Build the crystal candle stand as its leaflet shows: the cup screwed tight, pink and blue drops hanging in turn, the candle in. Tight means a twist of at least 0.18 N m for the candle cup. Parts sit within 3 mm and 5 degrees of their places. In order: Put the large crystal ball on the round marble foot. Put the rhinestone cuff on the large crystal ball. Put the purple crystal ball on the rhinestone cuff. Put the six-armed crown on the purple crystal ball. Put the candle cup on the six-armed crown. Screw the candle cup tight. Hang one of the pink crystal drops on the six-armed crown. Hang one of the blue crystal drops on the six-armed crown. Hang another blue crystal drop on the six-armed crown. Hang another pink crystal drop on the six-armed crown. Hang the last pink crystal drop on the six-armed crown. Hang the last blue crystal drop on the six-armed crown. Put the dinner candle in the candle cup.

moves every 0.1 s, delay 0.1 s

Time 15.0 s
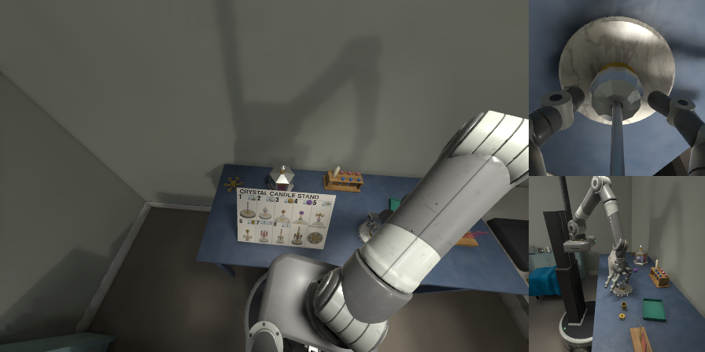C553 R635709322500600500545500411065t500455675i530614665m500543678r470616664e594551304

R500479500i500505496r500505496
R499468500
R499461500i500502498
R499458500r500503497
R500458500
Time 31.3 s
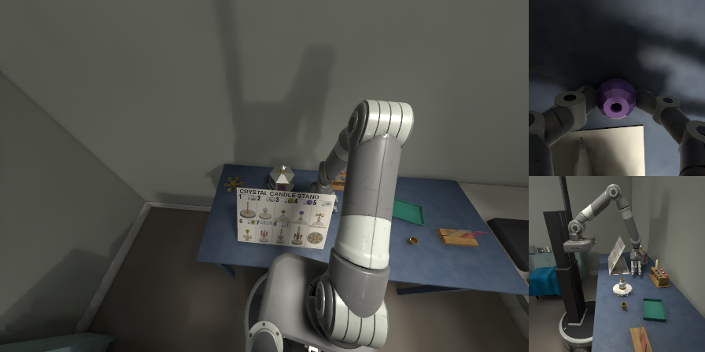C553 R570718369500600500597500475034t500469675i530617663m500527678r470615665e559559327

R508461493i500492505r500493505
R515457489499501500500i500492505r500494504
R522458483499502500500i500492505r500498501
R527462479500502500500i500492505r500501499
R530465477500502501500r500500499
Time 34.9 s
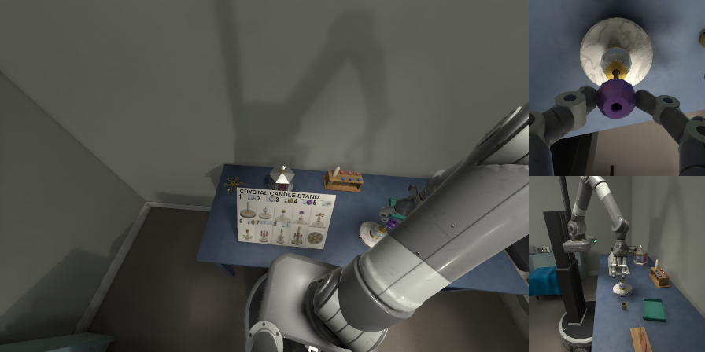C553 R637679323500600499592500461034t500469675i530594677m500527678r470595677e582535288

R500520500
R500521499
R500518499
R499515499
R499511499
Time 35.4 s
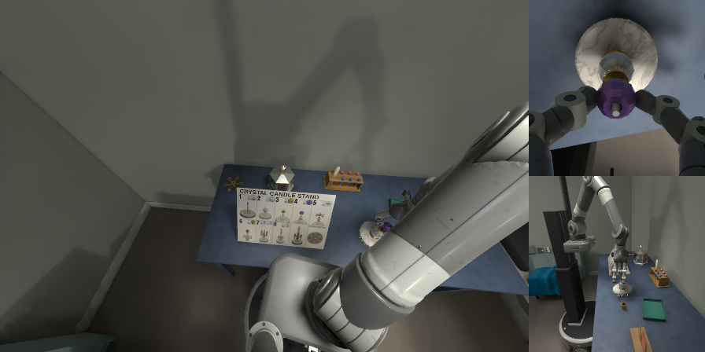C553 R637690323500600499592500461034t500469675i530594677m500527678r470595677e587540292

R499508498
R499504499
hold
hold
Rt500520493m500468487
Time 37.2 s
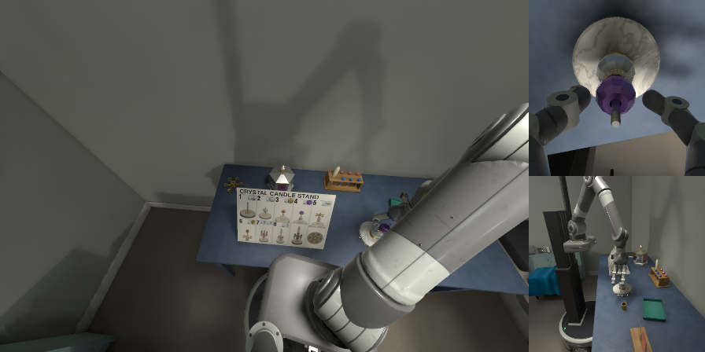C553 R637692323500600499592500461053t500461676i530621660m500537678r470618663e588541293

R499458501i500505496r500503497
R495452502i500505496r500503497
R488451505
R476455510r500507494
R465462515
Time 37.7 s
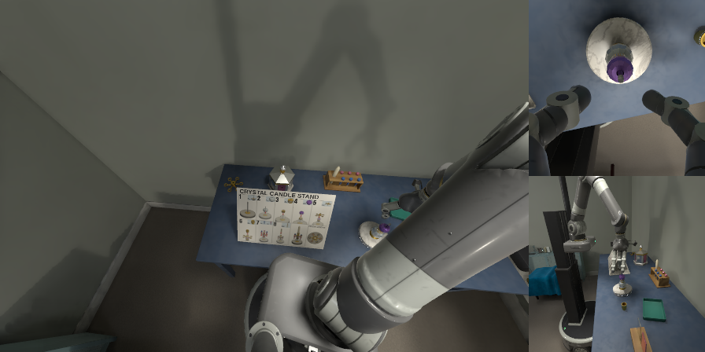C553 R634668324501600500592500461053t500461676i530624657m500537678r470618663e575531283

R457469519
R453475520r500503497
R452482520
R452487521
R451491520
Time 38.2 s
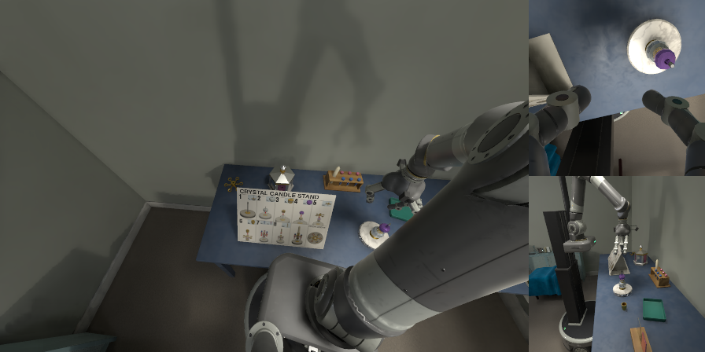C553 R611652334501600500592499460053t500461676i530625657m500537678r470624657e559524273

R450493520
R449495521
R449496523
R449497525
R449498524
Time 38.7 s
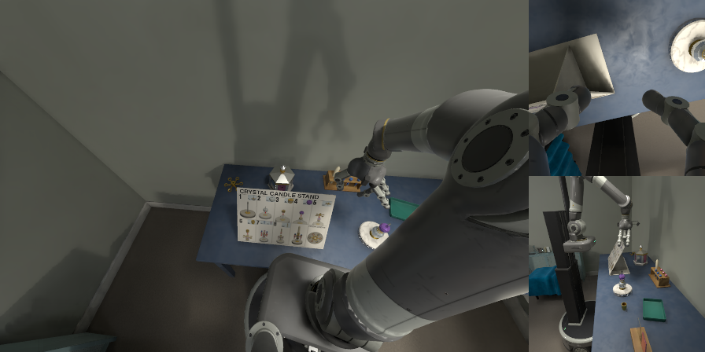C553 R583648346501600499592499460053t500461676i530625657m500537678r470625657e552523270

R449499522
R449500522
R449503523
R449506524501501501500
R449507523e496506522
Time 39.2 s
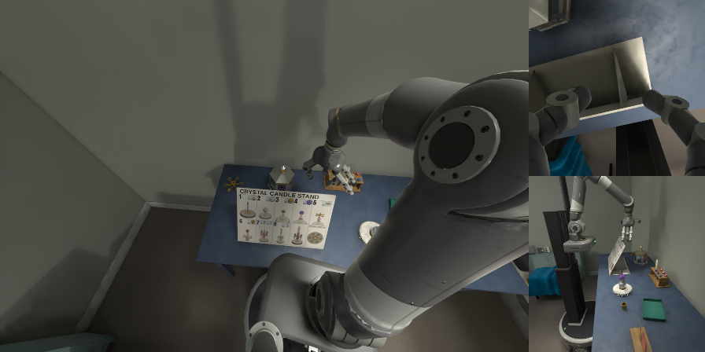C553 R555648359501600499592499460053t500461676i530625657m500537678r470625657e548524277

R450507521
R452508522
R452510523
R451512522
R450514521
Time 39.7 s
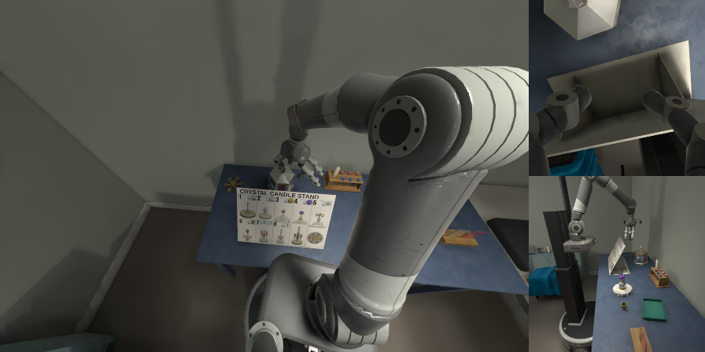C553 R527653371500600499591499459053t500461676i530625657m500537678r470625657e544529291

R450515520
R450516520
R451518521
R452520521
R453522520e478526528
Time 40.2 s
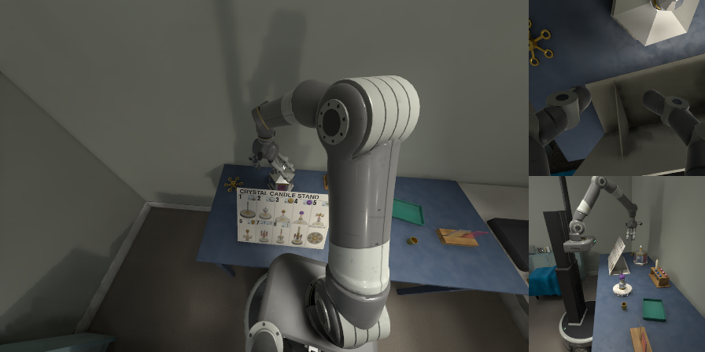C553 R499661383500600499591499459053t500461676i530625657m500537678r470625657e533539307

R454524520e478529527
R454526518
R454529517
R457533517
R462537518
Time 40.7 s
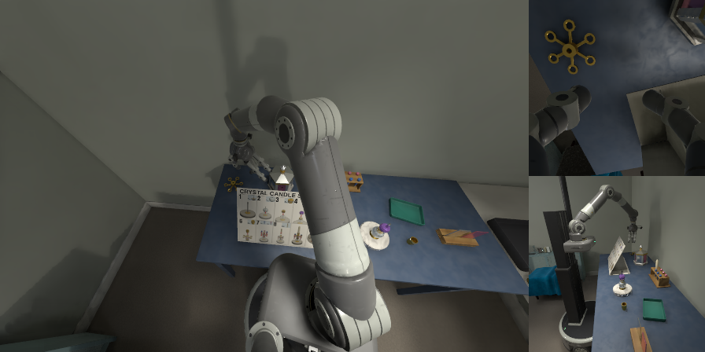C553 R472675393500600499591499459053t500461676i530625657m500537678r470625657e518556322

R467539518501501501500
R471539516
R479538512
R488535509
R495526505
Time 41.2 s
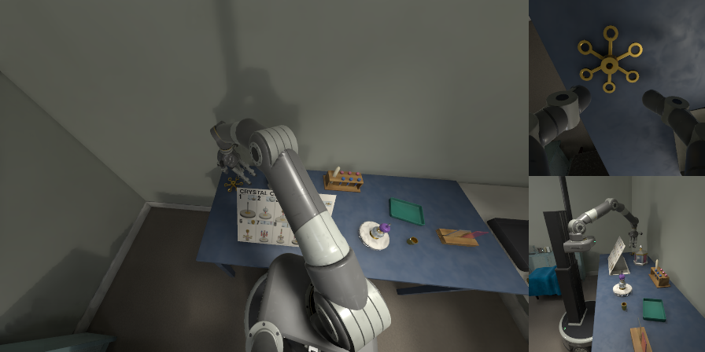C553 R454697401500600498591499459053t500461676i530625657m500537678r470625657e505580331

R500517501
R501508499
R501502500
hold
R501500500
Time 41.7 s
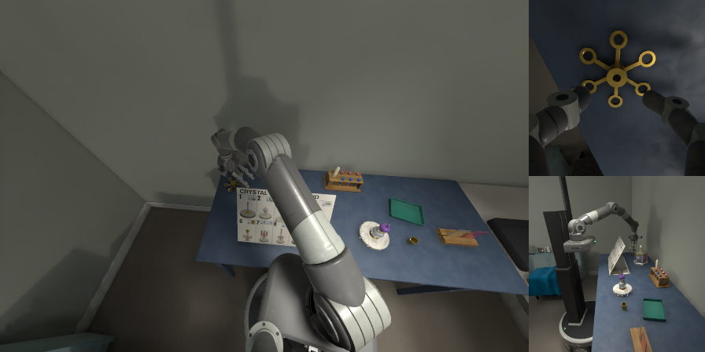C553 R453705402500600499591500459053t500461676i530625657m500537678r470625657e503586333

R501501500t500504500m500495500
R501505500t500505500
R500509499m500495500e502506504
R500512499t500501500m500499500
R500512500t500506499i500497502m500491498r500498502
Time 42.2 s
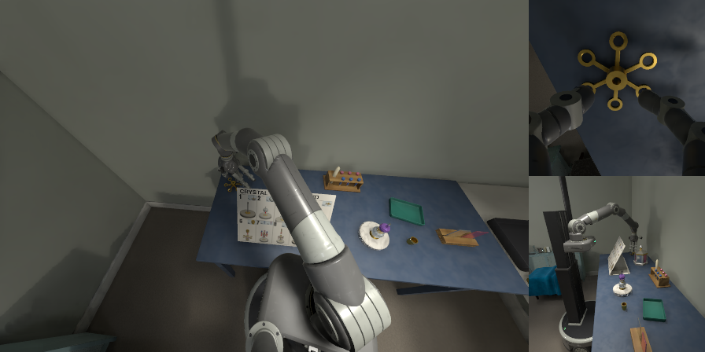C553 R453708402500600499591500459044t500465676i530625657m500532678r470625657e503587334

R500512500t500503500i500499500m500498500r500501500
R500513500t500506499i500498502m500492498r500498502
R500514500t500500501i500502499m500502501r500500499
R500513500t500499500
R501512499r500503497
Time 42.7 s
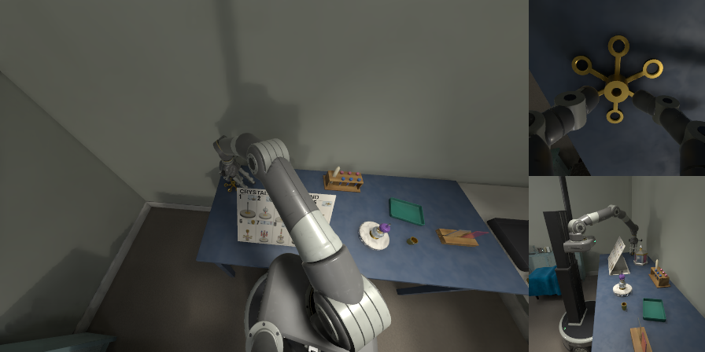C553 R453716402500600499591500459035t500469676i530624657m500527677r470622660e502592335

R501510499t500499500
R500506500r500505496
Rr500505496
hold
Rr500501499
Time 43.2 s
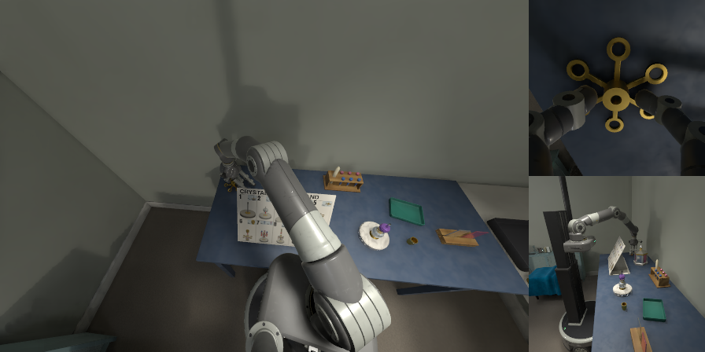C553 R453719402500600499591500459038t500468676i530625657m500529678r470624658e502595336

Rt500504500m500495500
R501501500t500505500
Rm500494500
R501501500t500505500m500494500
Rt500505500m500495500
Rm500495500
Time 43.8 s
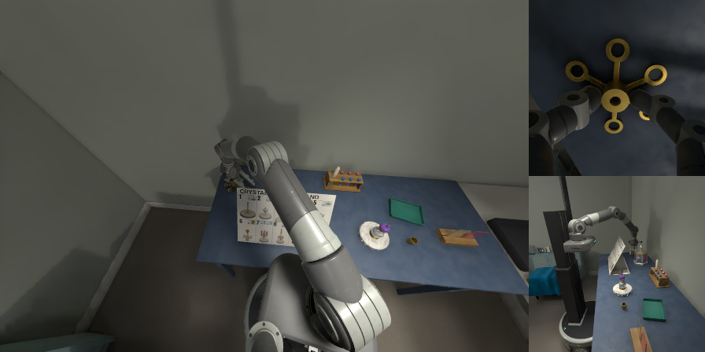C553 R453720402500600500591500459026t500473676i530625657m500523678r470623658e502595336

Rt500501500m500498499
Rt500510497i500498502m500483494r500499501
Rt500520492i500494505m500469485r500496504
Rt500527488i500491508m500460478r500492507
Ri500491507m500461479r500491507
R500498500t500527488i500492506m500461479r500492506
R499489500i500492506r500492506
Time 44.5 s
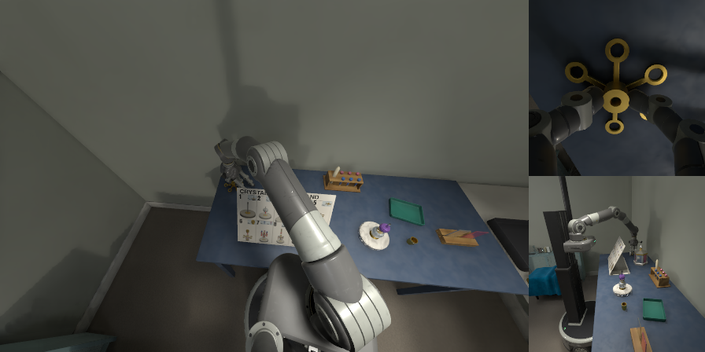C553 R453720402500600499591500459021t500476675i530616665m500520678r470615665e502596336

R499478500t500526489i500492505m500460479r500492505
R502464499500499500500i500492505r500493505
R507454497500498500500i500495503r500497502
R513448495500498500500i500494503r500496502
R518447493500497499500i500494503r500501499e518458488
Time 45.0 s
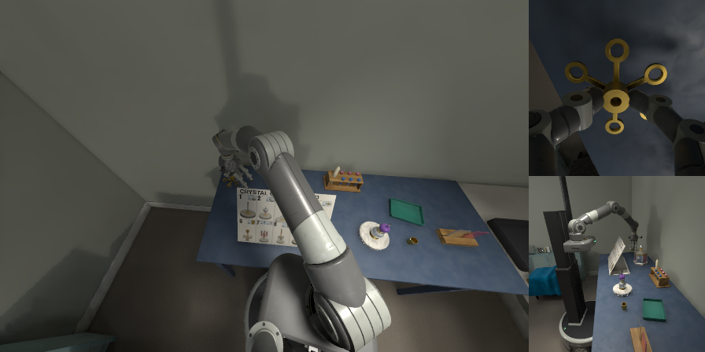C553 R455702401499600500592501460021t500476675i530605671m500520678r470607671e504584333

R523451491499497499500
R529455490499497500500i500495502r500506496
R533458488499497500500i500495502
R535460486499497499500
R537464484499497499500i500497501
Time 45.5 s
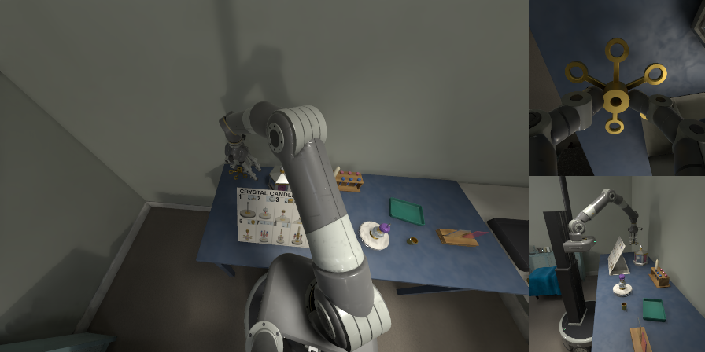C553 R470677396499600501594501466020t500476675i530597675m500520678r470603674e516561325

R538467483499497500500
R542471482499497500500
R544475480499496499500
R546478477499496499500e527475474
R549479475499496500500
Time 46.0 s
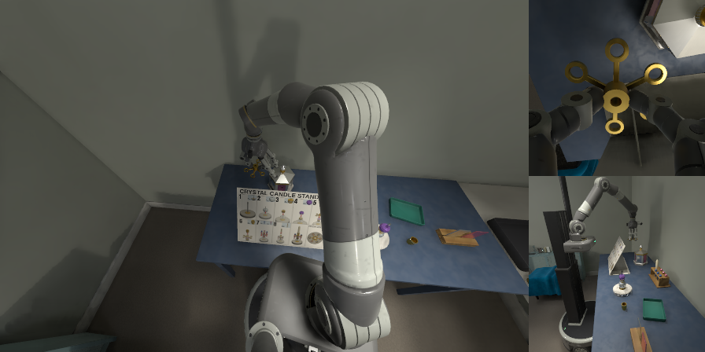C553 R492660386500600501596501472020t500476675i530595676m500520678r470603674e530542311

R552481476499496500500
R551482476498496499500
R550485478498496499500
R550488479499496500500
R550490480499496500500
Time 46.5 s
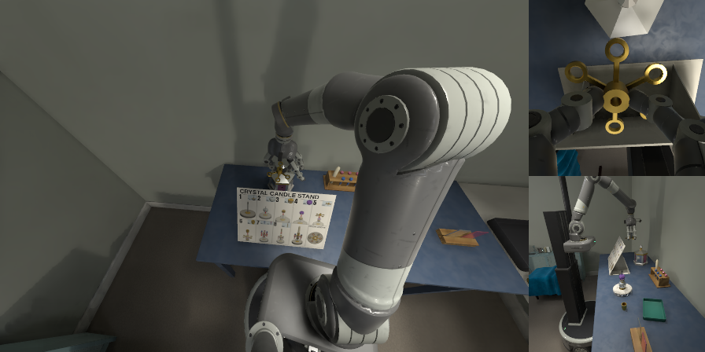C553 R520651373500600500598501480020t500476675i530595676m500520678r470603674e543530293

R548491480499496499500
R549493479499496499500
R550495477499496500500
R551495477499496500500
R550496478499496499500
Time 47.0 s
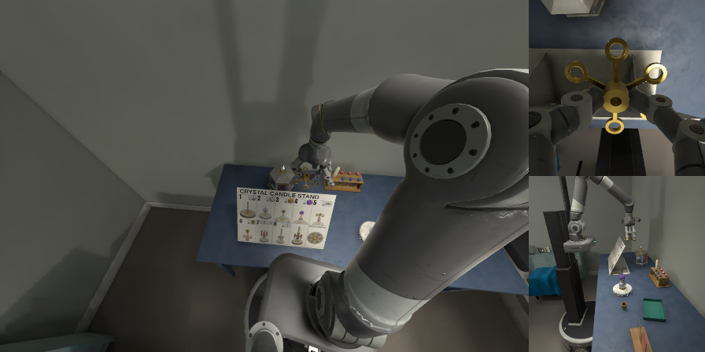C553 R547647361499600500599501488020t500476675i530595676m500520678r470603674e548525278

R549497479500496499500
R550497480500496499500
R551498479499497499500
R550501477499497500500
R550503478500496500500
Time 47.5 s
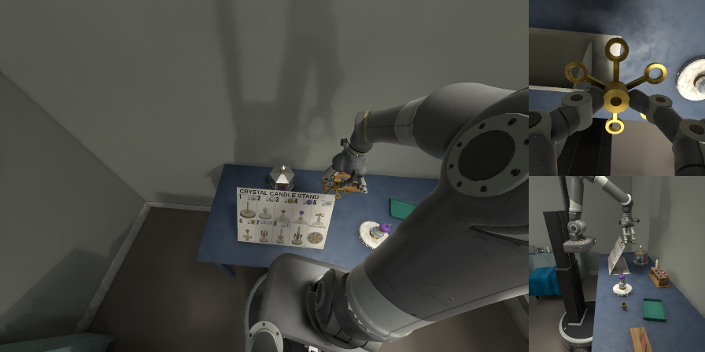C553 R575646349500600500600500495020t500476675i530595676m500520678r470603674e551523270

R551503479500496499500
R550506478499497499500
R547508479499497499500
R547510480500497499500
R548511481500497499500
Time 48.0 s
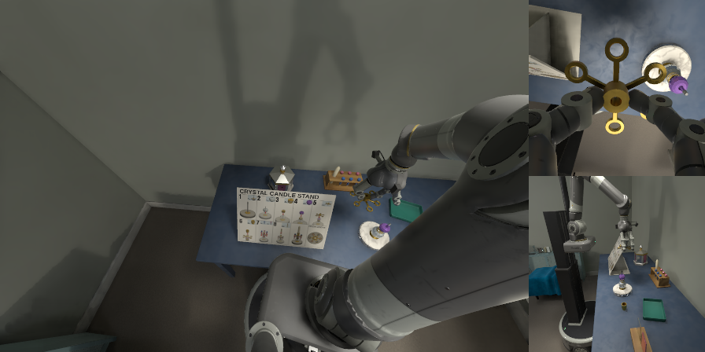C553 R603649337500600500600500502020t500476675i530595676m500520678r470603674e556523269

R549516481500497500500
R548522480500498500500
R545528480500498499500
R539533481500498499500e531512514
R530533485500498499500e530512512
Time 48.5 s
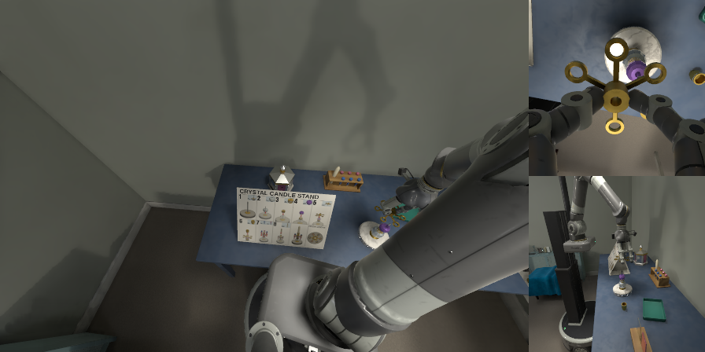C553 R629661326499600500600501508020t500476675i530595676m500520678r470603674e569527277

R522530490
R511523496
R503516500
R499508501
hold
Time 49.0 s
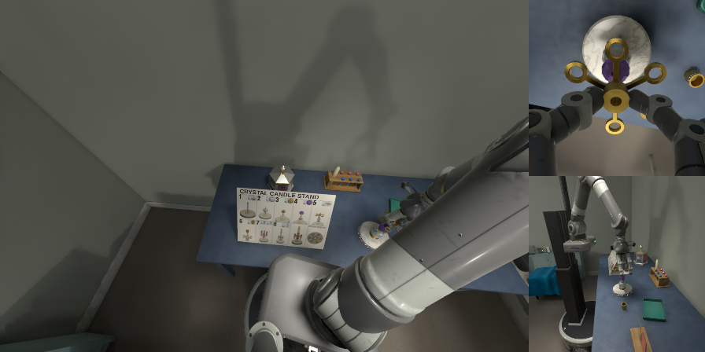C553 R637675323499600499600501509020t500476675i530595676m500520678r470603674e581533283

hold
hold
R500503501
R500507502500501500500
R500508502500502500500
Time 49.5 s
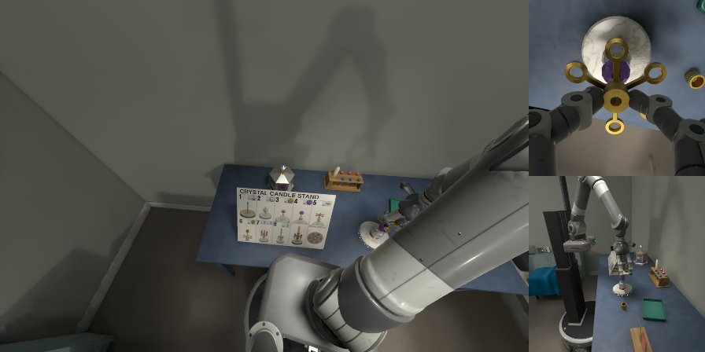C553 R637676323500600500600500509020t500476675i530595676m500520678r470603674e582534284

R499508500
R499507500
R500507500
hold
R499501500
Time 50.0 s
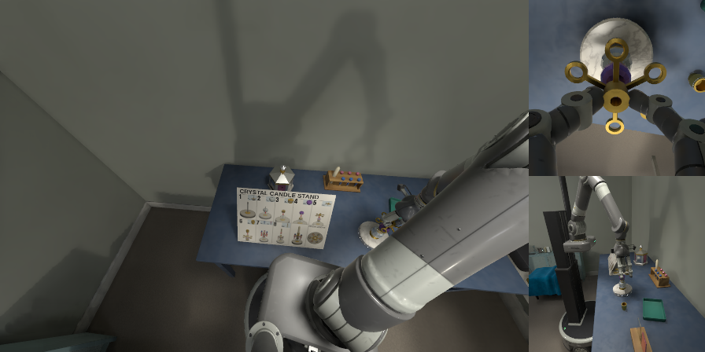C553 R637680323500600500600500507020t500476675i530595676m500520678r470603674e584535286

hold
hold
R500503500
R500507500
R500509500
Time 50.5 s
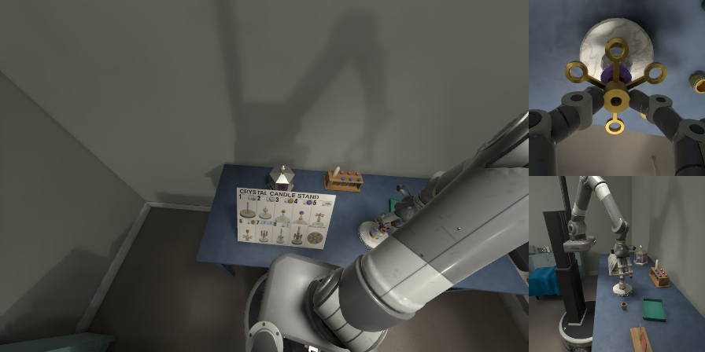C553 R637681323500600500600500507020t500476675i530595676m500520678r470603674e584536287

R500508501
R500507501
R500507501
hold
R499501500
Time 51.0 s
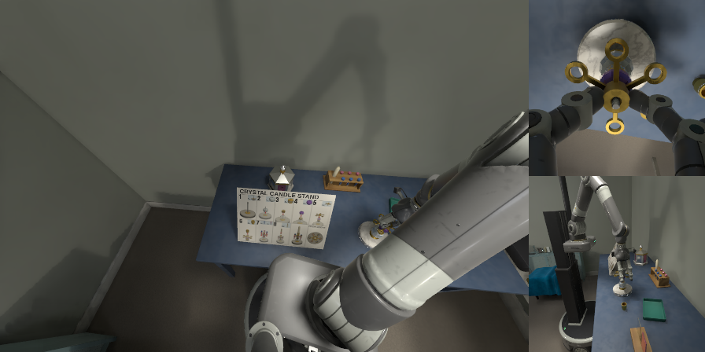C553 R637686324500600499600500507020t500476675i530595676m500520678r470603674e586538289

hold
hold
Rt500520492m500469486r500504498
Rt500507498m500489497r500502499
Rt500499500m500501500r500501500
Rt500498500m500502500r500498501
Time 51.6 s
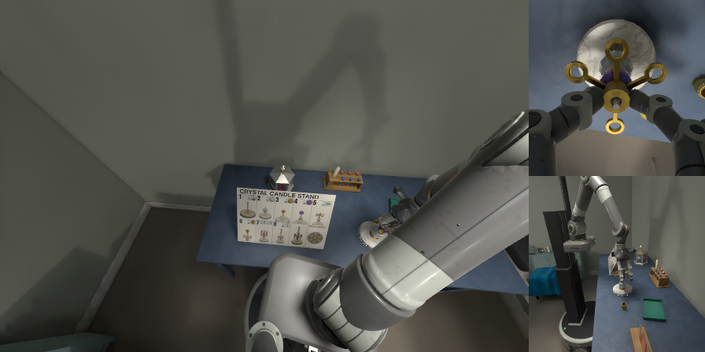C553 R637686324500600500600500507021t500476675i530595676m500520678r470605672e586538289

Rt500497500m500503500
Rt500496500m500503500r500498501
Rt500489500i500514493m500511500r500511493
Rt500492500i500517491m500510500r500514491
Ri500521488m500507500
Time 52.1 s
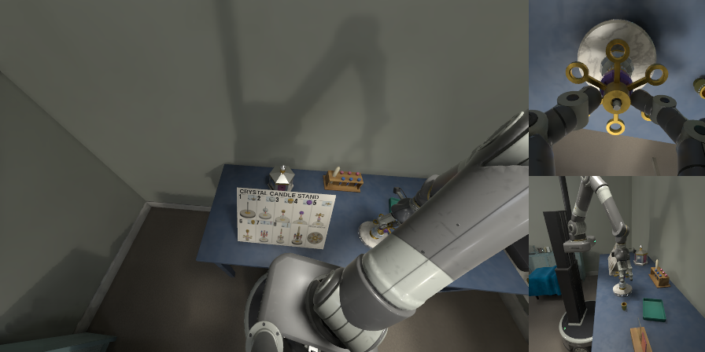C553 R637686324500600500600500507032t500471675i530597675m500526678r470603673e587538289

Ri500518488r500508494
R500498500i500513490r500505496
R500491500i500508493r500505496
R501482499r500505496
R506473499r500505496
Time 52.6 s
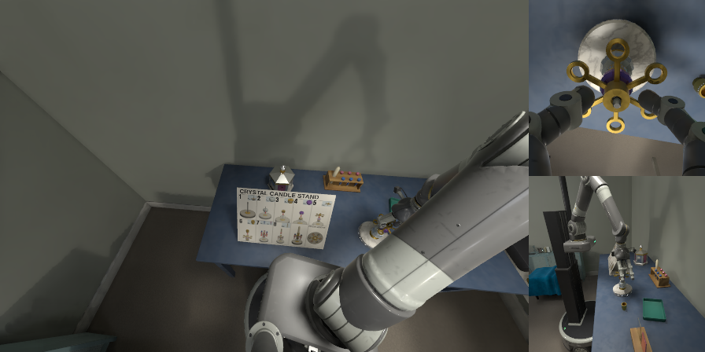C553 R636684324500600500600500507045t500465675i530622659m500533678r470617664e585537288

R515470498r500505496
R530485495500499500500r500505495
R542504493
R548517493500499501500r500504496
R547521494500499500500
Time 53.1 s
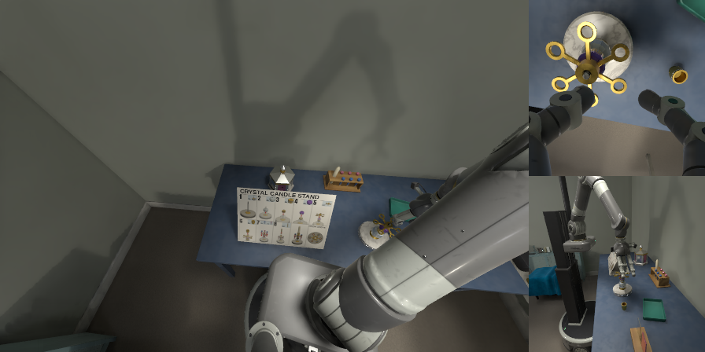C553 R649675322500600500600500508045t500465675i530624657m500533678r470621660e588537285

R543525492500498499500
R540528491
R537532493500499499500r500505496
R532533495500499499500
R524530498
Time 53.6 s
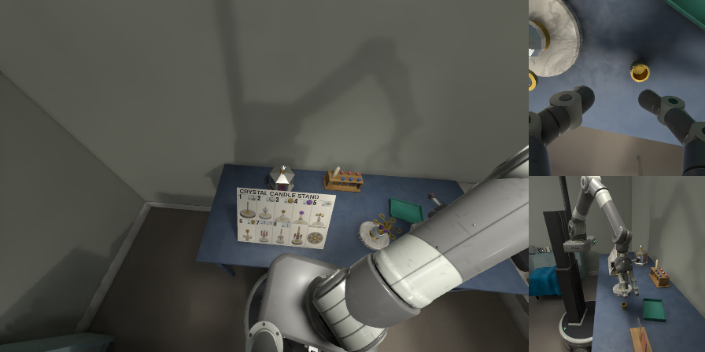C553 R672690318499600499599501511045t500465675i530624657m500533678r470622660e606552289

R516525499501499499500r500501499
R509520498
R504515498
R501507500
hold
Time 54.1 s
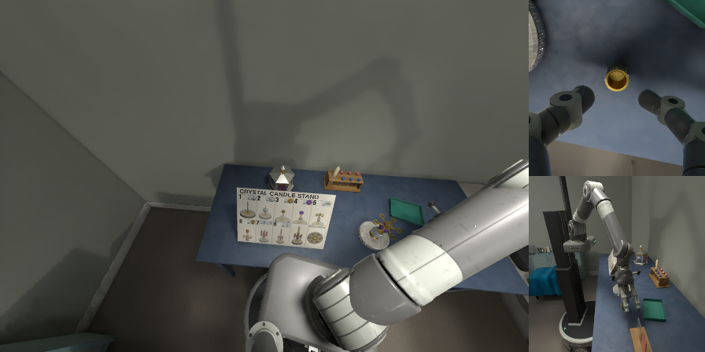C553 R681703316499600500599501512045t500465675i530624657m500533678r470625656e616563290

hold
hold
R501509500
R502518501
R501523501
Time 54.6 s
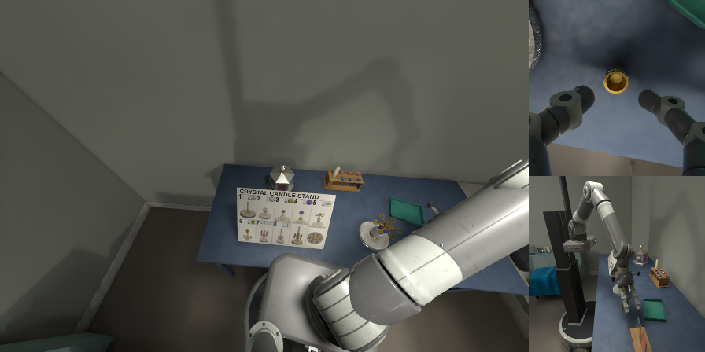C553 R681704317500600500599500512045t500465675i530624657m500533678r470625656e617564291

R500524501
R500520500
R500514499
R500507499
hold
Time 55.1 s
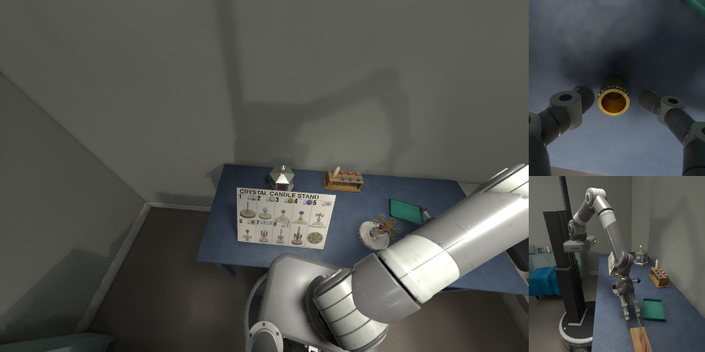C553 R681716317500600500599500512045t500465675i530624657m500533678r470625656e621572292

hold
R499501499t500503501m500495500
R498502499t500504501
Rt500504500m500495500
R499500500t500505500m500495500
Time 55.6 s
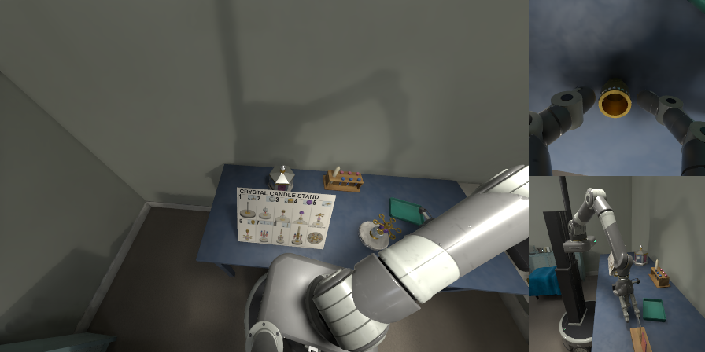C553 R681717316500600500599500512040t500466676i530624657m500530678r470625656e621572292

Rt500506500m500495500
Rm500495500
Rt500505500m500495500
Rt500504499m500493498r500499501
Rt500514495i500495504m500478491r500495504
Rt500524490i500493506m500464482r500493506
